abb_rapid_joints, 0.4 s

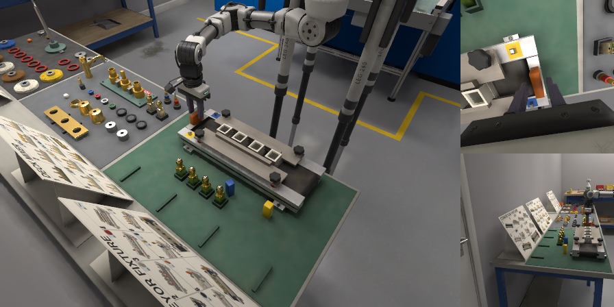R joints 97 81 -90 119 82 -94 23, 580 -255 104, 0 0 -100, -2 -100 0, 36. Torso joints 685. Base. Camera 1120 324 715, -54 -42 -73, -61 79 0
MoveAbsJ [96.8,81.1,-90.3,119.1,81.9,-93.9,23.3], vmax, fine, tool0;
g_MoveTo 36.3;
Set_torso [684.9];
Set_base [0.0,0.0,0.0];

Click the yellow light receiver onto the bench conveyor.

MoveAbsJ [96.3,82.8,-88.4,119.2,84.4,-94.8,23.6], vmax, fine, tool0;
g_MoveTo 40.3;
Set_base [-0.1,-0.1,0.0];
